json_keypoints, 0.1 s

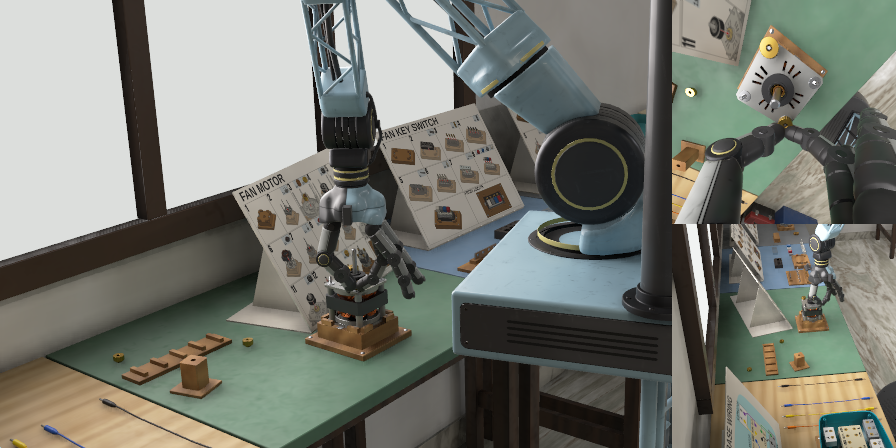R 504 -218 934, 0 1 -100, -96 -27 -1, 0, tips 0 -10 172, 30 106 172, 0 10 173, -30 95 176. Base. Camera -183 1257 1524, 42 -86 -29, -90 -42 -6
{"arm": {"points": [504.0, -219.5, 1053.9, 513.9, -215.2, 934.0, 494.6, -220.5, 933.9], "thumb": [0.0, -10.3, 172.2], "index": [30.3, 106.2, 171.5], "middle": [0.0, 9.7, 173.4], "ring": [-30.3, 94.6, 176.2]}, "base": [0.0, 0.0, 0.000]}

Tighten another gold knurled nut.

{"arm": {"points": [505.7, -228.7, 1052.9, 516.0, -225.6, 933.0, 496.7, -230.8, 932.9], "thumb": [0.0, 4.7, 165.2], "index": [30.3, 107.2, 170.5], "middle": [0.0, -11.3, 162.4], "ring": [-30.3, 94.1, 176.4]}}
